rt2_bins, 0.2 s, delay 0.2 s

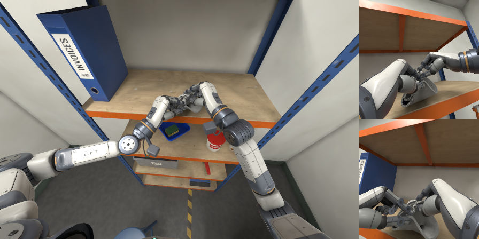R 490 11 1400, 55 71 -44, 63 0 78, 0, tips 7 37 123, 17 50 125, 7 45 63, -10 43 56, -22 41 51. L 455 23 1371, 60 -72 -34, -51 -1 -86, 0, tips 15 -39 126, 18 -53 126, 6 -45 63, -10 -43 56, -22 -42 51. Camera 118 7 1666, 67 6 -74, 8 -100 0

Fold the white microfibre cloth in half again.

0 141 129 136 129 135 128 254 128 128 128 128 128 128 128 128 128 128 128 128 128 128 128 139 128 139 128 139 128 255 128 128 128 128 128 128 128 128 128 128 128 128 128 128 128
